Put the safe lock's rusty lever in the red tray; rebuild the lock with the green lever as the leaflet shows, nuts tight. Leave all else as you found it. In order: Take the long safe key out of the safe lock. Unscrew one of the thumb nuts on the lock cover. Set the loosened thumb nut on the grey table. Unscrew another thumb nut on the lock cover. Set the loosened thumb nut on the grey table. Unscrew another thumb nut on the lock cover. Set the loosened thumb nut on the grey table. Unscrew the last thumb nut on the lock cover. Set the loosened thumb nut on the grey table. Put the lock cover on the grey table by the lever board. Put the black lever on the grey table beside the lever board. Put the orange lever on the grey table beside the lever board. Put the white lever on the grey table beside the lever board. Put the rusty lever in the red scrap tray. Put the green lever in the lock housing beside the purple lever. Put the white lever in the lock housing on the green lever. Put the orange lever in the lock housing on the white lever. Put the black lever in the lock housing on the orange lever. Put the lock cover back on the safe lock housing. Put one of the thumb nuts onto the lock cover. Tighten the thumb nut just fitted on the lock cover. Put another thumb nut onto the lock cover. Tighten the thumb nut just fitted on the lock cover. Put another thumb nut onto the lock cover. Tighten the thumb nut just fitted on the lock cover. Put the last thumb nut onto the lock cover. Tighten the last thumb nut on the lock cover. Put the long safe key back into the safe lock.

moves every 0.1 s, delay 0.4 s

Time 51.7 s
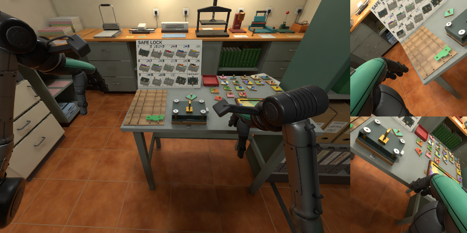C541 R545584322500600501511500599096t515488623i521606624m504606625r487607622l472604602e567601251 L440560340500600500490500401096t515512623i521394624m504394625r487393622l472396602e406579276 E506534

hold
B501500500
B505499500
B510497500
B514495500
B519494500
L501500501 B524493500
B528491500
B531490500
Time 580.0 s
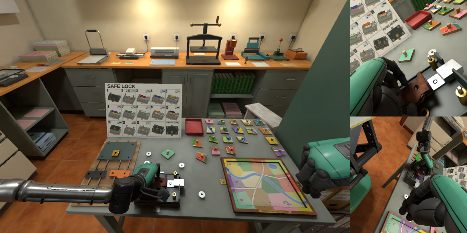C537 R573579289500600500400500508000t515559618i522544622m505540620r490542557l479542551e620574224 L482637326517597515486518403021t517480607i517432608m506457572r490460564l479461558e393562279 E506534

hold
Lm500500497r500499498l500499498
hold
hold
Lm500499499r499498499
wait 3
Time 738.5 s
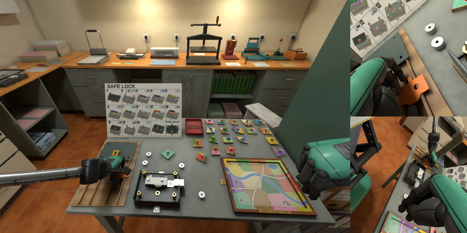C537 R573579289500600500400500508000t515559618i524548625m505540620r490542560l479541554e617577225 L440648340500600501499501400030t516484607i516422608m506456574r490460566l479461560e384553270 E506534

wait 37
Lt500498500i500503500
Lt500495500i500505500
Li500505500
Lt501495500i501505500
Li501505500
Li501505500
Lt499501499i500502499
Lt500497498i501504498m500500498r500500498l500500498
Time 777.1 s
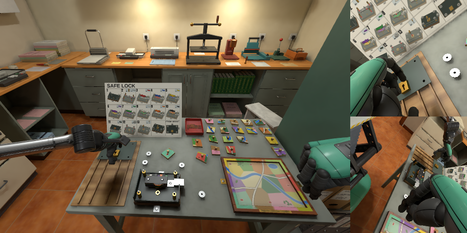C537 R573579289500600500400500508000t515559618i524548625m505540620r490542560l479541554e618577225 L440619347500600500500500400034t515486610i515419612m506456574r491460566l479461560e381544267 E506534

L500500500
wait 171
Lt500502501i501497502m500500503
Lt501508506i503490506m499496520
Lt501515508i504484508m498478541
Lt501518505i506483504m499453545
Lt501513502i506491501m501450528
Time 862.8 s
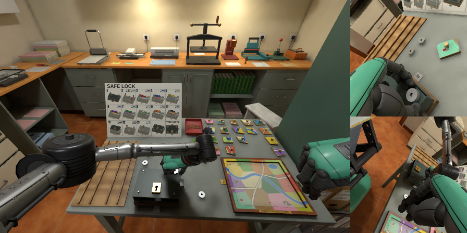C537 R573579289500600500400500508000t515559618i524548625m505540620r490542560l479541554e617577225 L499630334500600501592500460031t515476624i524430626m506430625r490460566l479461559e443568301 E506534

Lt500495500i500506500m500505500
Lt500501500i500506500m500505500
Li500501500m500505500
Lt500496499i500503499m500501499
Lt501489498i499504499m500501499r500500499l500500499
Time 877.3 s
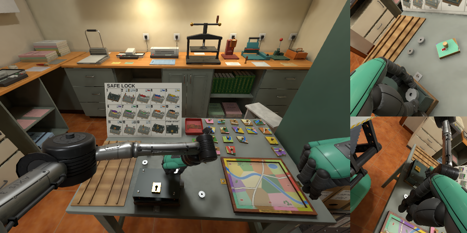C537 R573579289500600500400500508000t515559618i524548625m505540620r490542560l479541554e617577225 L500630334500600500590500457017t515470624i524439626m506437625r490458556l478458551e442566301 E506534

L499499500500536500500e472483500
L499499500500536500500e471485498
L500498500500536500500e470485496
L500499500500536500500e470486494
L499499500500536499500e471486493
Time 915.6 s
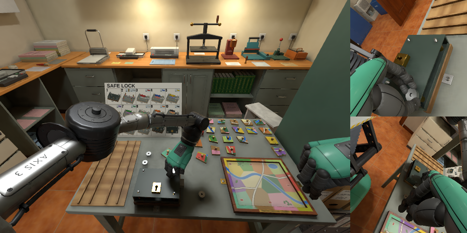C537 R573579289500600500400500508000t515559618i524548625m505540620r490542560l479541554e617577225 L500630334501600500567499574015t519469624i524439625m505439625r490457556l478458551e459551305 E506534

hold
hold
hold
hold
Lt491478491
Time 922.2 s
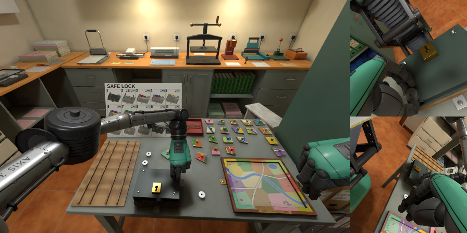C537 R573579289500600500400500508000t515559618i524548625m505540620r490542560l479541554e617578225 L500630334500600501495499600028t515474624i523432625m506432625r490460566l478461559e448554306 E506534

Li500505500m500505500
Lt500499500i500501500m500501500
Rt501499501i496496498m501503502 Lt500491498i499503498m500503498r500500499l501499499
Rt500498501m500504502r500500499 Lt501481495i499508497m499507496r500500497l501500497
Rt500497502i499498499 Lt502473491i498513495m499512494l501500497
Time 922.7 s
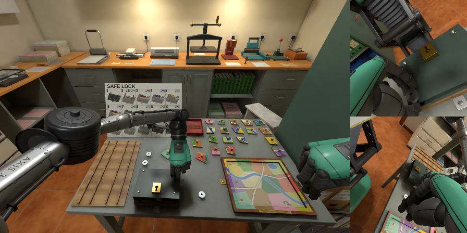C537 R573579289500600500400500508000t516559618i526548625m505540620r490541560l478541554e617578226 L500630334500600501495499600023t515476624i524438626m506439626r490460566l478461560e448554306 E506534

Rt500497501i499498499 Lt503474491i498514495m499513494r500500497l501500497
Rt501500500i499497499m500503502 Lt503474491i497516495m500514494r500500497l501499497
Li497516494
Rt502502499i498496498m500503501 Lt504474490r500500497l500500498
Rt501500500 Lt504476492i498514495m499512495r500499497l500500498
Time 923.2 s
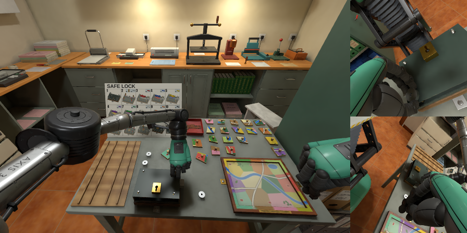C537 R573579289500600500400500508000t515558619i523547624m505540620r490541559l479541554e617578225 L500630334500600501495499600016t515470623i524439625m506440625r490460563l479461557e448554306 E506534

Rt502502499l500500499 Lt503482494i498511496m499510496l500500498
Rt502505498i499494498m500501501r499501499 L499500501500501500500t503480494r500499498l500499498
Rt503506497i499494498m500500501r499501498l500500499 L499500501500504500500t503481494r500499498
Rt502503498i499495497m500501501l500500499 L500500500500508500500t503479493i498513496m499511495l500499499
Rt501498501i499498498m501504502 L500500500500512500500t504476492i498514495m499513494r500499499l500499499
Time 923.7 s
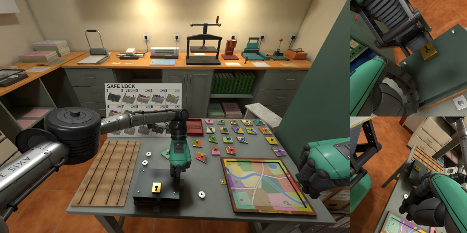C537 R573579289500600500400500508000t515558618i522546623m505540619r490541559l479541554e617578226 L500630334500600501495499600016t515471624i524440625m506440625r490459559l479460553e448554306 E506534

Rt501499501i498498499m501503502r500500501l501500500 L499500501500514500500r500499499
Rt502505497i498495498m500500501r501500500 L499500501500515500500t502482494i498512495m500508496l500499499
Rt501503498i498496498m500501501 L499500501500515500500t501479493i498514495m500510495r500499499
Rt501499500i499498499m500504502 L499500501500516500500t500477492i498516494m500510495
Rt502501500i499497499m500503502r499500500 L498500501501516500500t499474490i497518493m500511494
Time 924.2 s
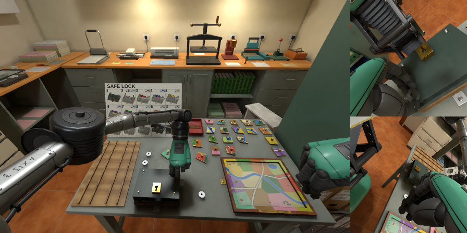C537 R573579289500600500400500508000t516559618i523546623m505541620r490542558l478541552e617578226 L500630334500600500511500599015t517470624i524439626m506441625r490458556l478459551e451554305 E506534

Rt503507495i496493497m500499500l500500499 L498500501501516501500l501500500
Rt503507496m501497499r499501499 L498501501500515501500t500473489i497516494m499511494e508495500
Rt502504498m501498499 L498500501500515500500t501474490i497518494m499512494e508495500
Rt502502499i497495498m500499500r500501498l501501499 L498500500500516500500e505496500
Rt500496502i497496499m500502502r500500499l501501500 L497500500500516501500m500512494
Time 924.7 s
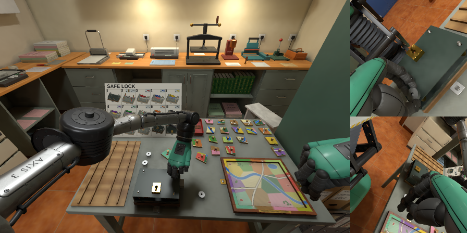C537 R573579289500600500400500508000t515561617i524546624m504542621r490542558l478541552e617578226 L500630334501600501539499592012t517468623i524438626m506443624r490457556l477458551e456553305 E506534

Rt501496502i497495498m500502502 L497500500500514501500t500476490i497517493m500514493
Rt502498501i497494497m500500501 L497500500500511500500
Rt502501499i496493496m500499500 L497500500500508500500i496517494
hold
Rt503500500m501498500l501500499 Lt497475490m500513493
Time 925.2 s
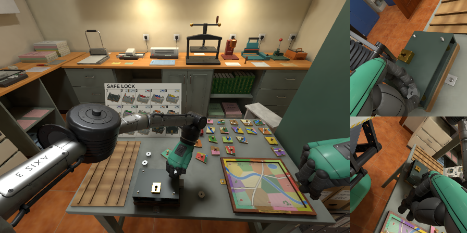C537 R573579289500600500400500508000t515566615i525546624m505541619r490543556l477542551e617578226 L500630334501600501562499579007t520465623i524441626m505444624r490457556l477458551e458551305 E506534

Li497519493
Rr500501499 Lm501513493
Rt501497502i498497499m500501501 Lt498475489i497518493
Rt501497501i496495498m500500501r499500500 Li497518493m502513493
Rt502498501i493491497r499500500 Lm500514492
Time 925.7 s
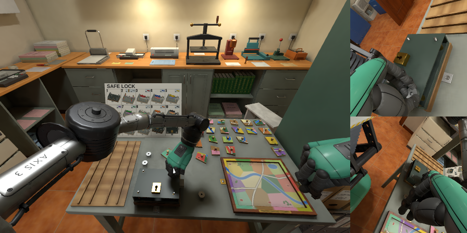C537 R573579289500600500400500508000t516567614i523544622m505540619r490543556l477542551e617578226 L500630334501600501567499574005t521464623i523442626m503446625r490457556l478458551e458551305 E506534

Rt502499500i495491496 L497501501t495481493i498513495m499508495r499500502l501501502
Ri495490496 Lt494498499i498500498m499496498r499501503l501503504
Lt494511501i499489499m502485499r500502506l501501505
Ri496494497 Lt494513501i499487499m502484500r500501505l501501505
Rt501495503i498497499m500502502 Lt495512501i499488499m502485500r500500504
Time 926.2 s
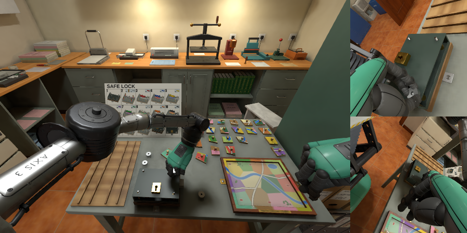C537 R573579289500600500400500508000t515567614i525548624m505540619r490543556l477542551e617578226 L500630334501600501567499574006t521465623i525442626m504445626r490457556l477458551e458551305 E506534

Rt502498501i494491496m500500501l501500501 Lt498506500i499495500m501494500r500500502
Rt501495503i498495498m500502501l501500501 Lt500501500m500500501r500500502l501500502
Rt501494504i498495498r500500501 Li500501500r500500502
Rt502497502i498494497m500501501 Li500501500m499502500r500500502
Rt501497501i495492496 Ll500500501
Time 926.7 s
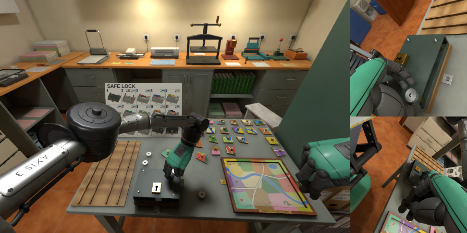C537 R573579289500600500400500508000t515566615i523547624m505540620r490543556l477542551e617578226 L500630334501600501567499574037t514479624i523428625m507426625r490459563l478461558e459551305 E506534

Rt501496501i495492496m501498500 Lr500501501
Rt501497501i497495498m501500500
Rt501499501i498494498m501500500
Rt501498502i498494498m500501501
Rt500493504i498496498m500504503
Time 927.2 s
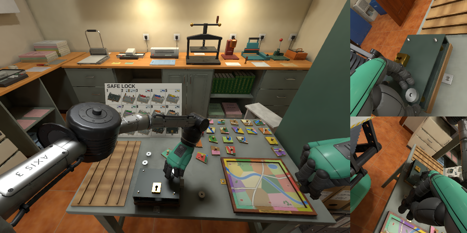C537 R573579289500600500400500508000t516565615i523545623m505540620r490543557l478542552e617578226 L500630334501600500567499574035t515478624i523428625m506429625r490459565l479461560e459551305 E506534

Rt499488506i498497498m501506504r500499501l501499501
Rt500492505i498496498m501505503r500499502
Rt501496503i498495498m500503502r500499501
Rt501495503
Rt500491504i499497498m501505502
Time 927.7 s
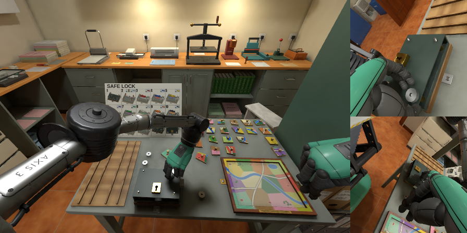C537 R573579289500600500400500508000t516565615i523547624m505539620r490543557l478541552e617578226 L500630334501600501567499574035t515478624i523428625m506429625r490460566l479461560e459551305 E506534

Rt501492504i499496498m501504502
Rt501495503i499495498m500503502
Rt501498501i498494497m500502501
Rt500496503i498495498m500503502
Rt501496502m500502501
Rt501498501i498495498r500501499
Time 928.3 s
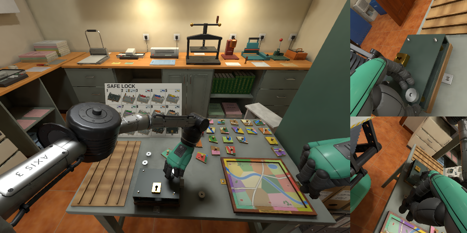C537 R573579289500600500400500508000t516565615i523546623m505540619r490542558l478541553e617578226 L500630334501600501567499574035t515478624i523428625m506429625r490460566l479461560e459551305 E506534

Rt501495503i498496498m500503502
Rt501497502i498495498m500502502
Rm500502501l500501499
Rt502496502m500503501
Rt501495503i499496498m500503502
Rt502496502i498495497m500503502l501500500
Rt502497502i498494498m500502502
Rt502498501i498495498m500502501
Rt502497502
Rt501492505i498495498m501505503
Rt502494504i498494497m501505503r500499501l500500501
Rt501493504i498495497
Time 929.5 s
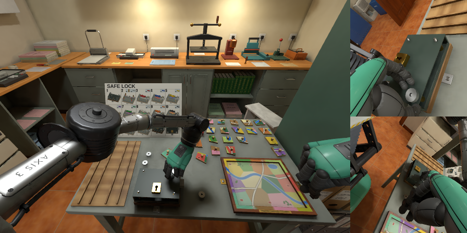C537 R573579289500600500400500508000t515565615i523547625m505539619r490543557l479541552e617578226 L500630334501600501567499574035t515478624i523428625m506429625r490460566l479461560e459551305 E506534

Rt500489506i499496498m501507504r500499501l500499501
Rt500488506i499496498r500500501l501499501
Rt500487506i499497498m501508504r500500502l501499502
Rt499483507i499499499m501509505r500499503l501499502
Rt499484507r500499503l500499503
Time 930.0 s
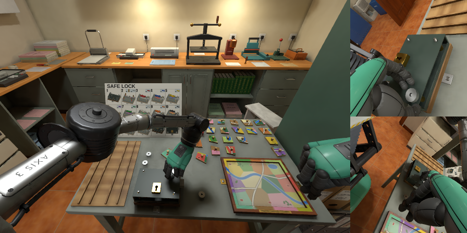C537 R573579289500600500400500508000t516564616i525549625m505539620r490542559l479540553e617578226 L500630334501600501567499574035t515478624i523428625m506429625r490460566l479461560e459551305 E506534

Rt500487507i498497499m501508505
Rm501508504l500500501
Rt500488506
Rt500487507r500500499l500501499
Rt500488506i498497498m501507504 L500498500500499500500
L500496500500497500500
Rt500486506m501508504 L500495500500495500500
L500495500500495500500
Rt500488506m501507504 L499495500500495500500
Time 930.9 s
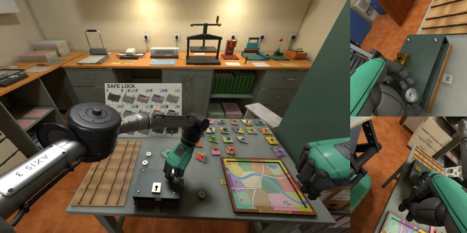C537 R573579289500600500400500508000t516564616i524550626m505539620r490541562l478540556e617578226 L500630334501600500567499574035t515478624i523428625m506429625r490460566l479461560e459551305 E506534

Rt500491505i498495497m501506503 L499494499500495500500m500499500
Rr500500499l501500499 L500495499500495500500
Rt500490506i498495498 L500495500500495500500
Rm501507504 L500495500500495500500
Rt500488506i498496498 L500495500500495500500i500499500
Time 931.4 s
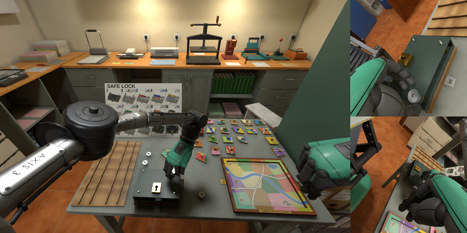C537 R573579289500600500400500508000t516564615i524550625m505539619r490541561l478540556e617578225 L500628334501600501560499580035t515478624i523428625m506429625r490460566l479461560e457550305 E506534

Rt500486507i499497499m501508505 L501495500500495500500
Rr500500501l500500501 L501496499500495500500
Rm501508504 L501496499500495500500
Rt499483507i499499499m501509504r500500502l500499502 L501497499500494500500
Rt499482507r500500502l500499502 L503497498500491500500
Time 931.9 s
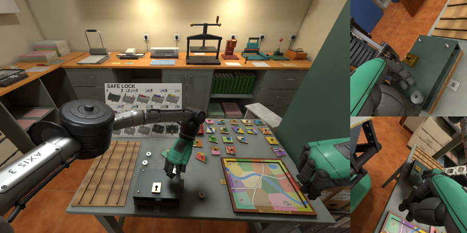C537 R573579289500600500400500508000t516564616i524550626m505539620r490541561l479540555e617578226 L500625334500600501552499585035t515478624i523428625m506428625r490460566l479461560e456550306 E506534

Rt499483507r500500502 L505498497500489500500e498498501
Rt500487506i498496498m501508504 L506499496500487500500e498499501
Rt500488506i498496498m501507504r500500499l500501499 L507499496500486500500e497501500
L507498496499485499500e495501500
Rr500500498 L508498495500486499500
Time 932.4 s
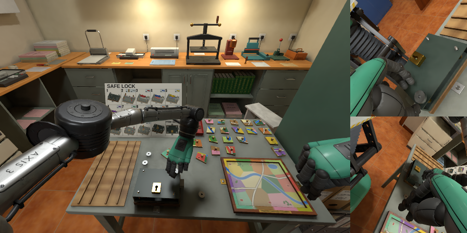C537 R573579289500600500400500508000t516563616i525550626m505539619r490541563l479539557e617578226 L502623333500600501539499592036t515478624i523427625m506428625r490460566l479461560e455549306 E506534

Rt500487506m501508504 L508499495500486500500
Ri498497498 L507499495500486500500
L507499496500485500500
Rt500489506i498496498m501507504 L508498496500485499500
Rt500491506i498495498m501506504l500500499 L508498495500486499500
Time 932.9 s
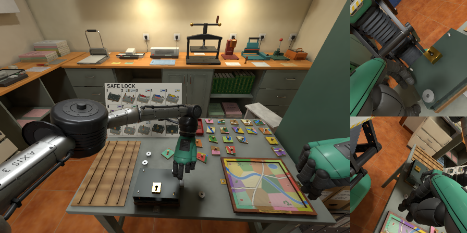C537 R573579289500600500400500508000t516563616i524549625m505539619r490541562l478540556e617578226 L506623331500600501515499599036t515478624i523427625m506428625r490460566l479461560e452549306 E506534

Rr500501499 L507498495500486500500
Rt500486507i499497499m501508505 L507499496500486500500
Rt499481508i499500500m501510505r500500501l501500501 L507499496500486499500e490498500
Rt499480508m501511505r500499503l501499502 L508499495500486499500e490497500
Rt499481507m501510504r500499503l500499503 L507499495500485500500
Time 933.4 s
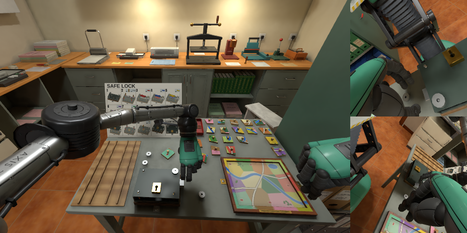C537 R573579289500600500400500508000t516564616i524550626m505539620r490541561l478540555e617578226 L510622329500600501488499599036t515478624i523427625m506428625r490460566l479461560e448550306 E506534

Rt500485507i499497499m501508504 L507500495500485500500
Rt500489505i498495497m501507503l500501500 L508500496500485499500
Rt500491505m501506503r500500498l501501498 L509501496500485499500
Rt500487506i498497498m501508504 L509503495500484500500
L508503495500483500500e489499500
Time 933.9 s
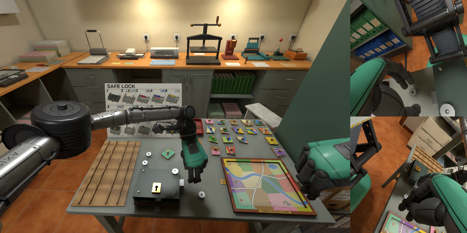C537 R573579289500600500400500508000t516563616i524550626m505539620r490540564l478539558e617578226 L514622327500600501462499592036t515478624i523427625m506428625r490460566l479461560e442550306 E506534

Rm501508504l500500499 L508504494500484499500e489498499
Rt500489506i498496498m501507504r500501499 L508503494500484499500
Ri498495498 L508503494500484499500
Rl500500499 L507504494500484500500
Rt500487506i498497498m501508504 L508503494500484500500
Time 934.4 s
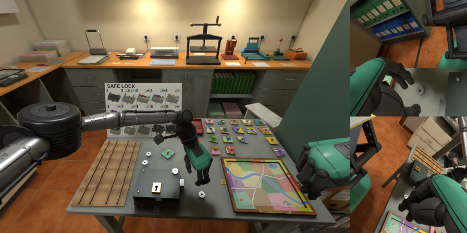C537 R573579289500600500400500508000t516564616i524550626m505539619r490540562l479540556e617578226 L518624324500600501437499577036t515478624i523427625m506428625r490460566l479461560e437550306 E506534

Rt500486506l500500501 L508502495500483499500
Rt500487506l500500501 L508503494500483499500e493494500
Rt500490505i498495498m501506504 L508503494500484500500
Rt500492504i498494497m501506503r500500499l500500499 L508503495500484500500
Rt500491505i498495498 L506505496500485499500
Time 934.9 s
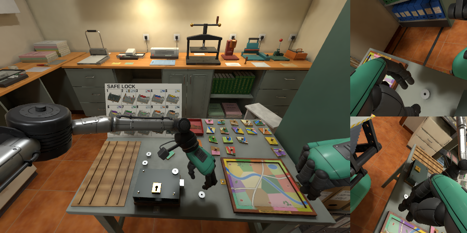C537 R573580289500600500400500508000t516564616i524550626m505539619r490541561l479540555e617578225 L522626321500600501416499555036t515478624i523427625m506428625r490460566l479461560e432550305 E506534

Rt500489506i498496498m501507504 L503509498500487499500
L501512499500488500500
L500513499500488500500
Rt500488506i499497498m501508504 L500513499500488500500e502493502
Rt500487506 L500513500500488500500
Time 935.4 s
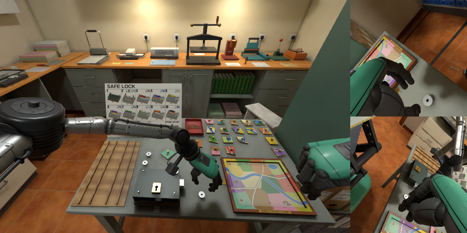C537 R573580289500600500400500508000t516564616i524549625m505539619r490541560l478540555e617578226 L526629319500600500404500530036t515478624i523427625m506428625r490460566l479461560e430548305 E506534

Rr500500501 L500513501501489500500
Rt500485507i498498499m501509505l501500501 L500511500501490500500
Rt500486507r500500502 L500511499500493500500
Rt500487506i498497498m501508504 L500510500500496500500
Rt500489506i498496498m501507504r499500500 L500511501
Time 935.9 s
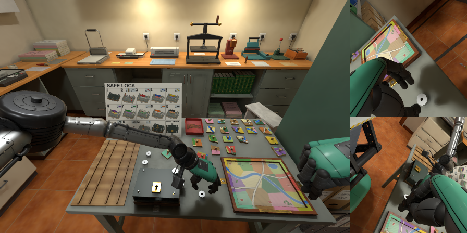C537 R573579289500600500400500508000t516563616i524549625m505539619r490541560l478540555e617577226 L526635319500600500400500508036t515478624i523427625m506428625r490460566l479461560e432544306 E506534

L500511500
Rt500490506m501507504r500500499l500500499 L500511500
Rt500488506i499497498m501508504r500500499 L500510500
Rt500486506 L500506501
Rt500485507i499498499m501509505r500500501l500500501
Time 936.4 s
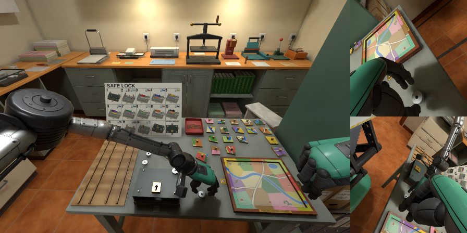C537 R573579289500600500400500508000t516563616i524550625m505539620r490541562l479540556e617577226 L526641319500600500400500501036t515478624i523427625m506428625r490460566l479461560e434545306 E506534

hold
Rl500500502
Rm501509504r500500501
Rt500484507
Rr500499501
Rt500486507i498497499
